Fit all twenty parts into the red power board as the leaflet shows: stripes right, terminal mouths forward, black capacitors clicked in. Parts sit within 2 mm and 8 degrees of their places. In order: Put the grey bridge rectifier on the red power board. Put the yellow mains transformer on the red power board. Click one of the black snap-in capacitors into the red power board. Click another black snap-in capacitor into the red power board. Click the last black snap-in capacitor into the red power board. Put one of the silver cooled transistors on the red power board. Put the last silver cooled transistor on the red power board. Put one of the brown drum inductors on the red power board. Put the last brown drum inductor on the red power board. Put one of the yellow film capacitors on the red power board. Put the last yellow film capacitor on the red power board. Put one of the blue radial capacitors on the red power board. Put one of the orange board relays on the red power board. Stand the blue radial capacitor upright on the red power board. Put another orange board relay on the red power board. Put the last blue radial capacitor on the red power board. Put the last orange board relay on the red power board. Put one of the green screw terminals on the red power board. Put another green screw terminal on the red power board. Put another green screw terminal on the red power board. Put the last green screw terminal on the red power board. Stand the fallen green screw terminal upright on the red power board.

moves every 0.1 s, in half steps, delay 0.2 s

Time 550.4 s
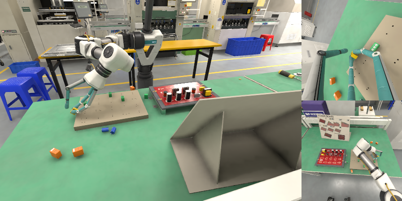C532 R417593381434573482571568519017t500478699i511504699m489504699e410546469

R500492503516500437500
R500494503515500439500
R500494503513500443500
R500494503512500449500e503494500
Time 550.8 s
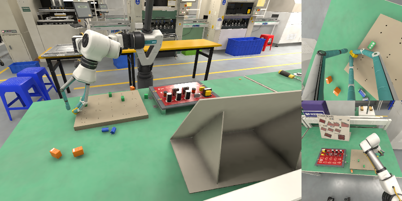C532 R419594382461591490588541524016t500478699i509504699m490503699e406545471

R502496503511498455500
R504496505509500461500
R504498505506500474500
hold
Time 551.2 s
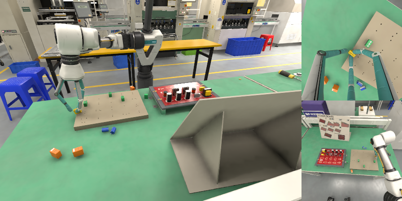C532 R420594382489599498596511526016t500478699i510504699m490503699e405544472

hold
hold
hold
Ri487495496m514497496
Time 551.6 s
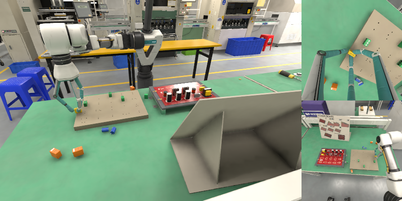C532 R421594382501600500596499526014t500478699i509504698m491502698e405543472

Ri486495495m516499495
Ri484496494m518501494
Ri482499494m520502494
Ri481501494
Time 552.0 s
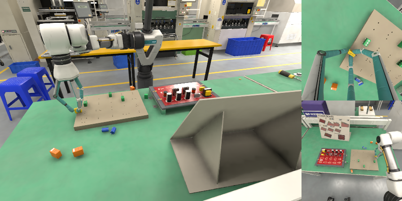C532 R421594382501600500596499526015t500478699i510503699m491501698e405543472

Ri480502494
hold
hold
hold
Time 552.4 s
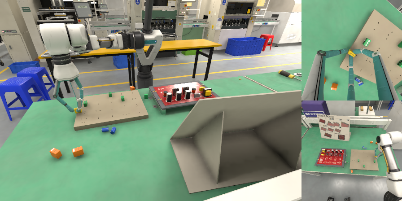C532 R421594382501600500596499526016t500478699i511504699m491502698e405543472

R497482502
R493462500
R497434502
R510414510
